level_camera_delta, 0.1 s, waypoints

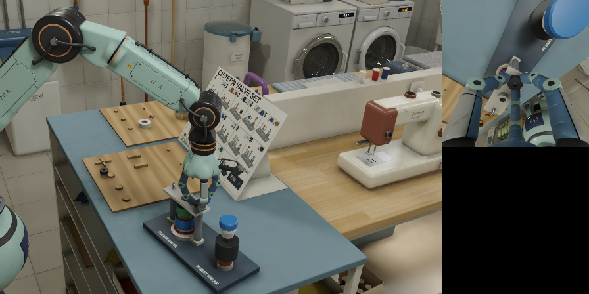R -3 753 1083, 0 100 0, -76 0 -65, 21, tips 0 -19 146, 15 9 146, -16 10 146. Base. Camera 902, 3 48 88, 100 -6 0

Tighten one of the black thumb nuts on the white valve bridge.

R498500500500535500486t500510495i485496493m514491493 B500500500
